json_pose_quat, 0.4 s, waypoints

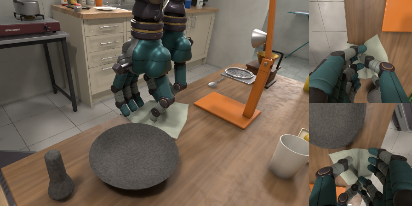R 854 -22 48, 0 2 -100, -82 57 1, 57, tips 0 -44 232, 37 41 235, 0 42 235, -37 41 235. L 930 89 51, -1 1 -100, 70 -71 -1, 0, tips 0 11 230, 37 9 228, 0 -15 236, -37 4 228. Camera 863 -561 399, 4 86 -52, 100 -1 7
{"right": {"position": [0.854, -0.022, 0.048], "rotation": [0.006, -0.463, 0.886, 0.009], "gripper": 0.057, "thumb": [0.000, -0.044, 0.232], "index": [0.037, 0.041, 0.235], "middle": [0.000, 0.042, 0.235], "ring": [-0.037, 0.041, 0.235]}, "left": {"position": [0.930, 0.089, 0.051], "rotation": [0.007, -0.924, -0.381, 0.002], "gripper": 0.000, "thumb": [0.000, 0.011, 0.230], "index": [0.037, 0.009, 0.228], "middle": [0.000, -0.015, 0.236], "ring": [-0.037, 0.004, 0.228]}}

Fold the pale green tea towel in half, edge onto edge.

{"right": {"position": [0.855, -0.022, 0.028], "rotation": [0.007, -0.463, 0.887, 0.008], "gripper": 0.058, "thumb": [0.000, -0.044, 0.231], "index": [0.037, 0.042, 0.234]}, "left": {"thumb": [0.000, -0.011, 0.218], "index": [0.037, 0.010, 0.228], "middle": [0.000, 0.007, 0.227], "ring": [-0.037, 0.005, 0.228]}}
